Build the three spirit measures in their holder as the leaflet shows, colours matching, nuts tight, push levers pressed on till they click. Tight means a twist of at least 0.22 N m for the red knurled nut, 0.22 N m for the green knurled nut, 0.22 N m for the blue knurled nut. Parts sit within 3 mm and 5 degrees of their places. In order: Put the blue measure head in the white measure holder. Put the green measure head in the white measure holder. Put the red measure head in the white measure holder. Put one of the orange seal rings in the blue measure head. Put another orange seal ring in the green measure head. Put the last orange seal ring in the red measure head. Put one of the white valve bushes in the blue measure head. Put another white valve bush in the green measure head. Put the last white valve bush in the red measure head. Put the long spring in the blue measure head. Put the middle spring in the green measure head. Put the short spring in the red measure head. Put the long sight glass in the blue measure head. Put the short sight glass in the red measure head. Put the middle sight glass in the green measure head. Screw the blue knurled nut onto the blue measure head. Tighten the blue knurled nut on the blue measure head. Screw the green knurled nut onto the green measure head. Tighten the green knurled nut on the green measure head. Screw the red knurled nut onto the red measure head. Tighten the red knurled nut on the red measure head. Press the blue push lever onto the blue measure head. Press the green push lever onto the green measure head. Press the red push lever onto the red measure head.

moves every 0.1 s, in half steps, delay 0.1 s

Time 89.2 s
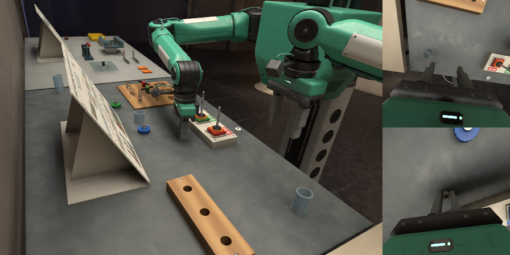C529 R499615442500600500477500597020e472549530 L555571382500600500453500588057e634532336

R504456507
R511422519
R522398533
R537388550e492436533
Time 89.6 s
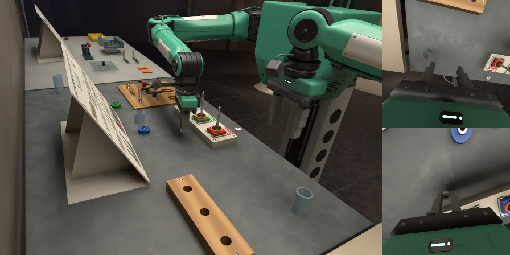C529 R500606443500600500477500597020e471544532 L555571382500600500453500588057e634532336

R546392561
R548396565
R543408561
R536440549
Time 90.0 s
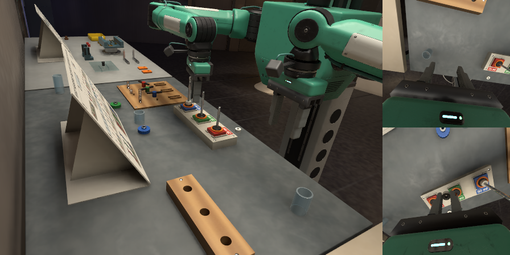C529 R508583455499600499477500597020e470531540 L555571382500600500453500588057e634532336

R529476537
R517506520
R505524509
R500520504
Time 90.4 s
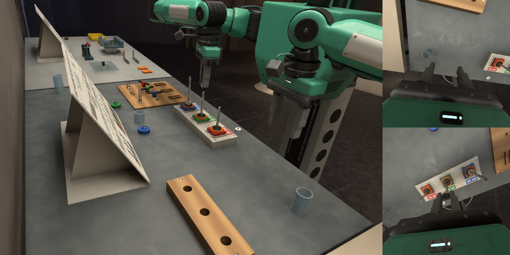C529 R514576462500600500477500597020e470528544 L555571382500600500453500588057e634532336

R500506504
R502500503
hold
hold
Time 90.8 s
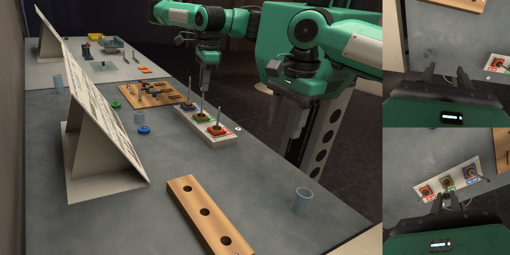C529 R514579462500600500477500597020e470529544 L555571382500600500453500588057e634532336

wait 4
R499500503
R499502503
hold
R502502503
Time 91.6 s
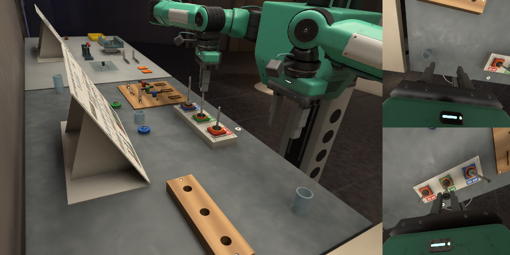C529 R514579462500600500477500597020e470530544 L555571382500600500453500588057e634532336

R502502503
R501504502
R501504502
R502506503
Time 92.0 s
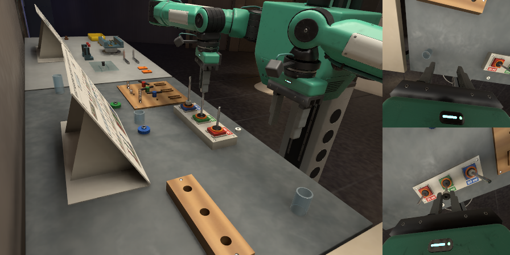C529 R514580462500600500477500597020e470530544 L555571382500600500453500588057e634532336

R502506503
hold
R501500502
hold
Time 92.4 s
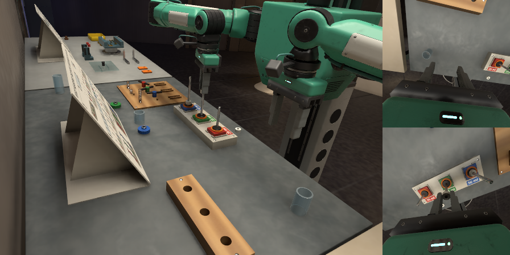C529 R514581462500600500477500597020e470531544 L555571382500600500453500588057e634532336

hold
R501512502
R501528502
R501550502
R501564502
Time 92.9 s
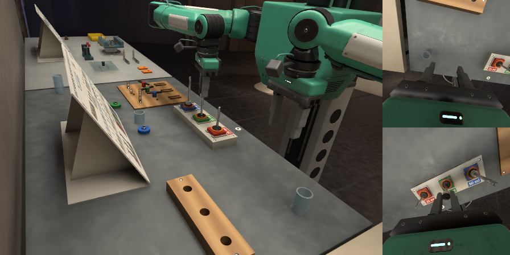C529 R514586462500600500477500597020e470533544 L555571382500600500453500588057e634532336

R501568502
R501560502e502530499
R499542503
R499522503
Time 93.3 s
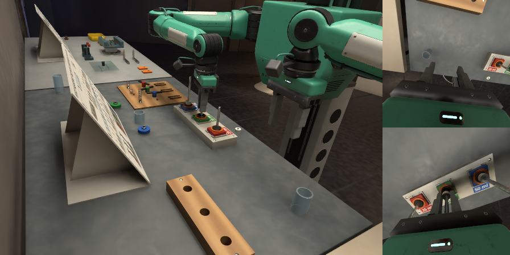C529 R514599462500600501477499597020e470540544 L555571382500600500453500588057e634532336

R499510503
R499502503498500501514
R501498502498500501512
R501498502500500500500
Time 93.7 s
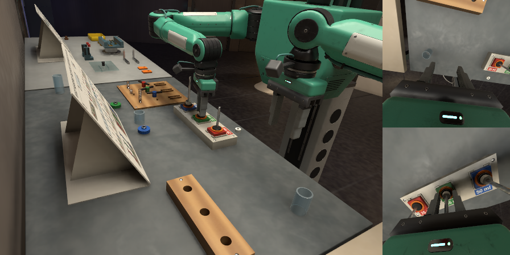C529 R514601462500600500477500597033e470542544 L555571382500600500453500588057e634532336

hold
hold
hold
R502480503
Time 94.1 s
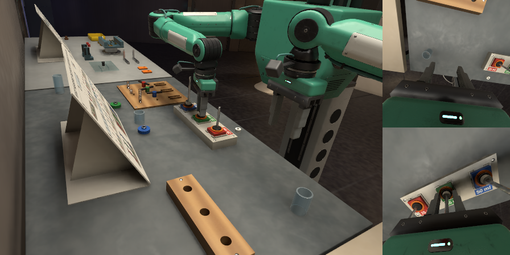C529 R514601462500600500477500597032e470542544 L555571382500600500453500588057e634532336

R502460503
R502434503
R499416503
R499402503
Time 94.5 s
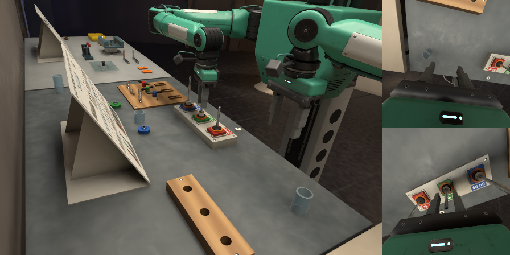C529 R514591462500600500477500597032e470538544 L555571382500600500453500588057e634532336

R502402503
R511420503e502454496
R522444501500500500508e505460488
R541488499e502488476
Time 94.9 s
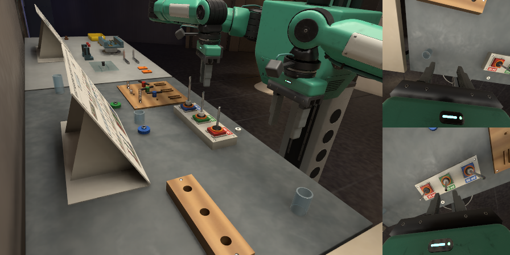C529 R515573463500600500477500597032e470527544 L555571382500600500453500588057e634532336

R556528497e501510462
R569564494
R574580496
R579590493
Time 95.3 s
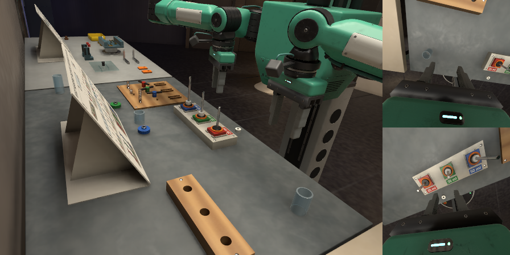C529 R527581461500600500477500597040e471527537 L555571382500600500453500588057e634532336

R579590493
R573584494
R562574498
R545554501
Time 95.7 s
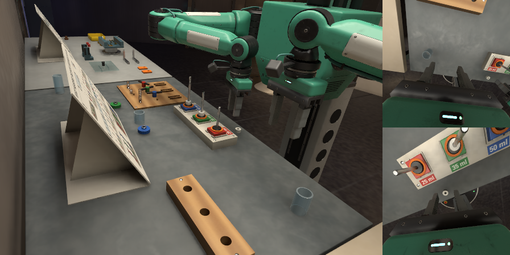C529 R543600460500600500477500597040e473539522 L555571382500600500453500588057e634532336

R530532503
R514514504
R504502502
hold
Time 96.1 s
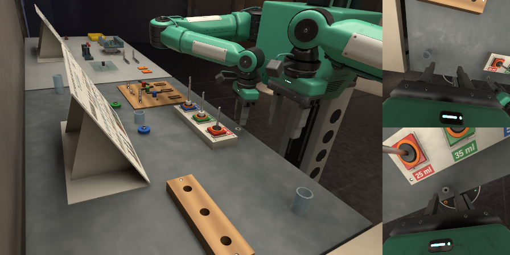C529 R548606460500600500477500597040e475545516 L555571382500600500453500588057e634532336

hold
hold
R500516500
R499534498
R500542500
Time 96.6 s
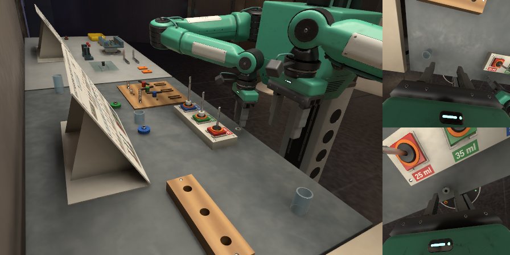C529 R548608459500600500477500597040e475546516 L555571382500600500453500588057e634532336

R500534500
R501520502
hold
hold
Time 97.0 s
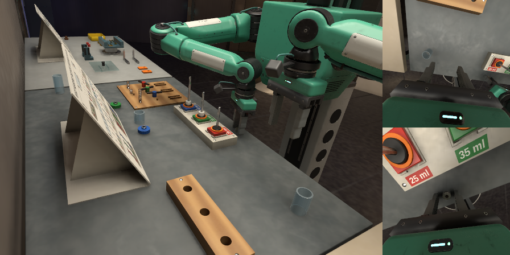C529 R548615459500600500477500597040e476550516 L555571382500600500453500588057e634532336

R501498502500500500487
hold
hold
hold
R499498503500500500473
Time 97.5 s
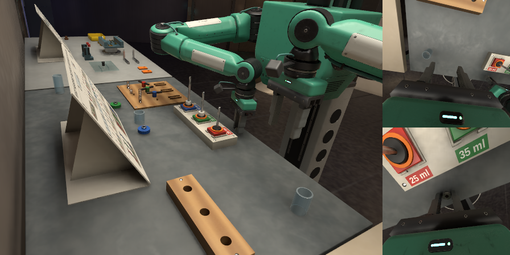C529 R548615459500600500477500597027e476550516 L555571382500600500453500588057e634532336

hold
hold
hold
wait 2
R501480502
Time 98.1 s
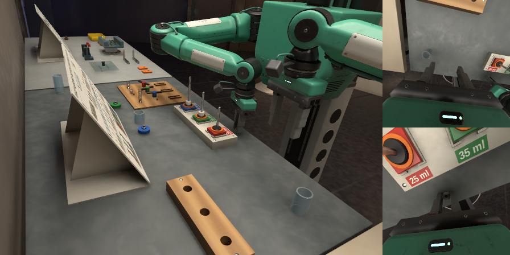C529 R548614459500600500477500597020e476550516 L555571382500600500453500588057e634532336

R497456499
R483426487
R466402474
R449396461
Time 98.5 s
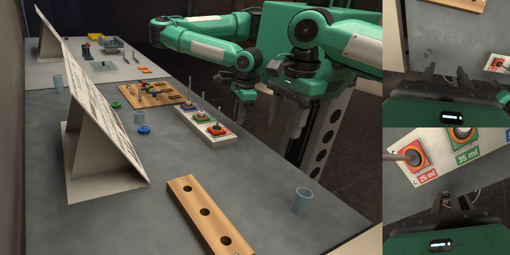C529 R545603457500600500477500597020e475545517 L555571382500600500453500588057e634532336

R438402451
R433406446
R438416451
R451450461498500501500
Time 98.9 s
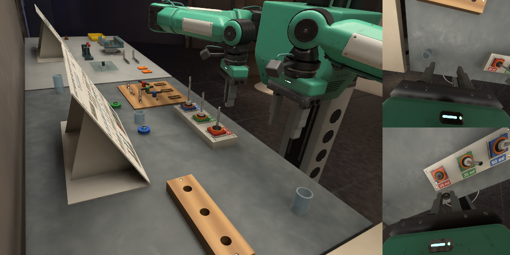C529 R532582446500600500477500597020e474532518 L555571382500600500453500588057e634532336

R466484469
R481512483
R493526497e501510497
R499520503
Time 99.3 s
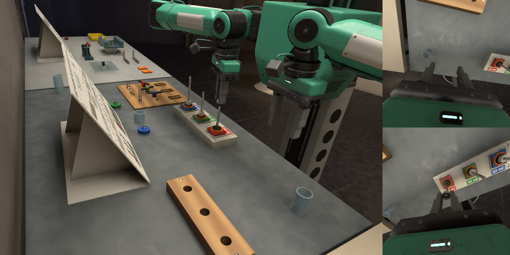C529 R526580440500600500477500597020e475529518 L555571382500600500453500588057e634532336

hold
R502500503
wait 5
R501500506
R501502506
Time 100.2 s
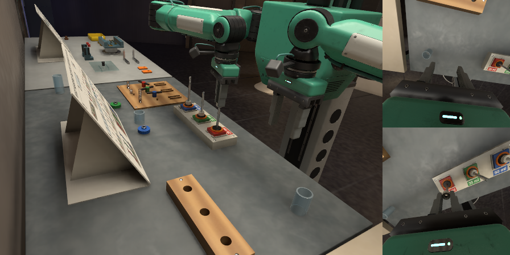C529 R526582440500600500477500597020e474530518 L555571382500600500453500588057e634532336

R501502506
R502502503
R502502503
R502502503
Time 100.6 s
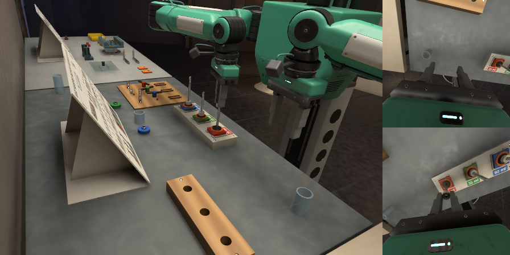C529 R526583441500600500477500597020e474531518 L555571382500600500453500588057e634532336

R502502503
R502504503
R502506503
hold
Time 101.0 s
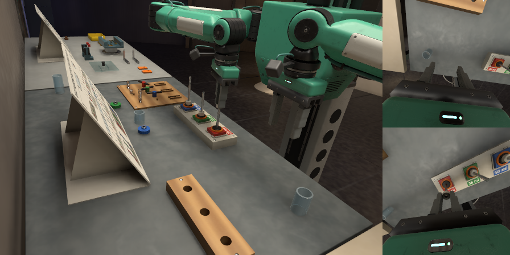C529 R526584441500600500477500597020e474531518 L555571382500600500453500588057e634532336

R499502503
hold
hold
hold
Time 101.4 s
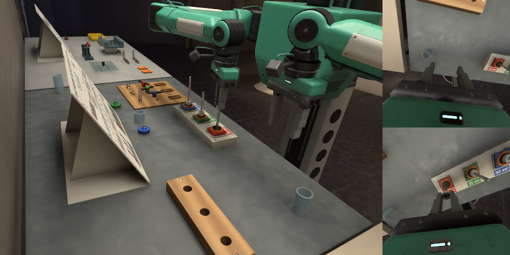C529 R526585441500600500477500597020e474532518 L555571382500600500453500588057e634532336

R501516502
R501538502
R502562503
R501570502
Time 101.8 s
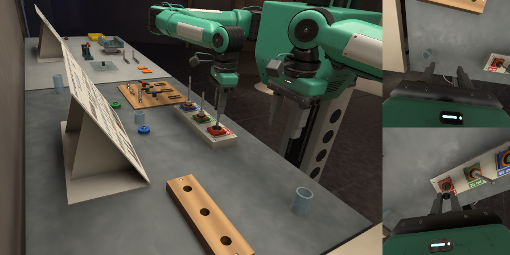C529 R526590441500600500477500597020e474534518 L555571382500600500453500588057e634532336

R502556503
R502534503
R502514503
R501504502500500500515
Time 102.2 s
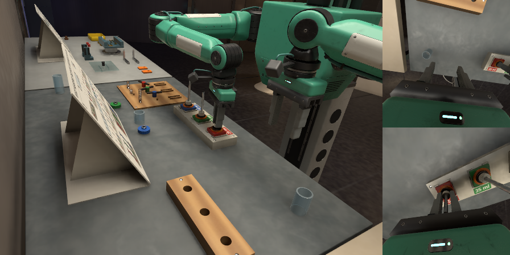C529 R526601441500600500477500597020e474541518 L555571382500600500453500588057e634532336

R501500502500500500512
hold
hold
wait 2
R499480503
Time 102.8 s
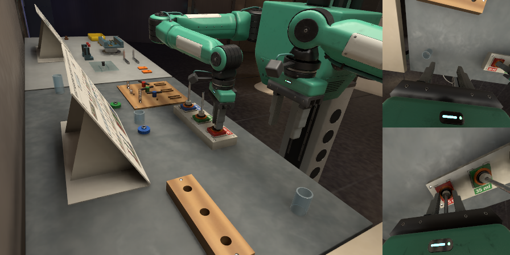C529 R526601441500600500477500597032e474541518 L555571382500600500453500588057e634532336

R499458503
R500432504
R500412504
R499396503
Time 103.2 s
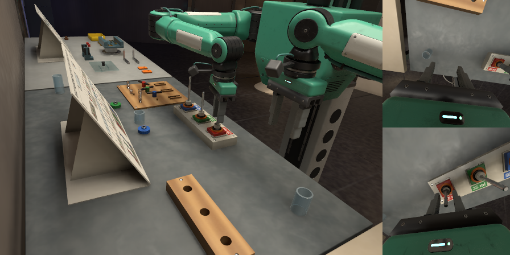C529 R526594441500600500477500597032e474537518 L555571382500600500453500588057e634532336

R496392505
R482410520
R462434541
R439472562e483490585
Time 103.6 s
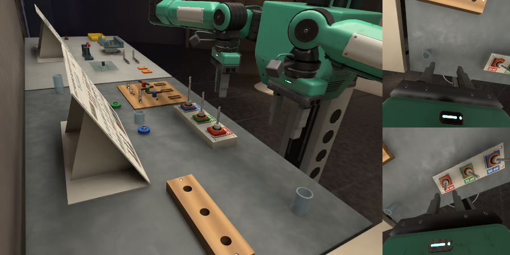C529 R524573442500600500477500597032e474526521 L555571382500600500453500588057e634532336

R421506575e482510603
R412526583e487522612
R410532584
R411534581
